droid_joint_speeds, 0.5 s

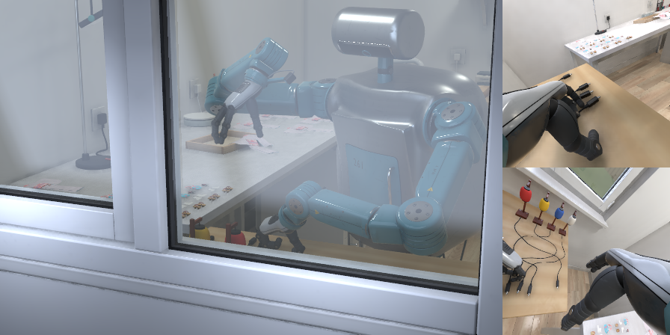R joints 98 50 -45 141 79 -115 78, 420 -202 259, 0 0 -100, 100 0 0, 96, tips 15 -12 123, 21 106 124, 4 106 125. L joints 69 29 -76 108 74 -53 16, 408 -34 2, -37 -21 -91, -48 88 0, 34, tips 15 -13 110, 15 -81 111, 6 -43 74. Torso joints 180. Camera 1492 1546 703, -52 -82 -25, -84 54 -1

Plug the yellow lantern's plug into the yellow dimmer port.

[0.00, 0.00, 0.00, 0.00, 0.00, 0.00, 0.00, 0.00, 0.000, 0.000, 0.000, 0.000, 0.000, 0.000, 0.000, 0.000, 0.000, -0.03, 0.10, 0.00, 0.12, -0.02, 0.01, 0.02, 0.64, 0.000, 0.000, 0.000, 0.000, 0.000, 0.000, 0.000, 0.000, 0.000, 0.000]
